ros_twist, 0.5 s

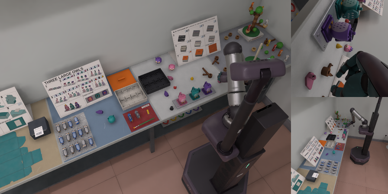R 470 -242 83, 74 -29 -60, 34 94 -4, 9, tips 15 29 124, 16 64 125, 6 43 74, -10 40 66, -21 39 59. Base. Camera -402 734 1526, 54 -21 -81, -43 -90 -5

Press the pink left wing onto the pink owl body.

twist: {linear: {x: 0.001, y: -0.004, z: -0.024}, angular: {x: 0.01, y: -0.02, z: -0.02}}
gripper: {position: 0.009}
thumb: {thumb_x: 0.000, thumb_y: 0.000, thumb_z: 0.000}
index: {index_x: 0.000, index_y: 0.000, index_z: 0.000}
middle: {middle_x: 0.000, middle_y: 0.000, middle_z: 0.000}
ring: {ring_x: 0.000, ring_y: 0.000, ring_z: 0.000}
little: {little_x: 0.000, little_y: 0.000, little_z: 0.000}
cmd_vel: {linear: {x: 0.000, y: 0.000}, angular: {z: 0.000}}
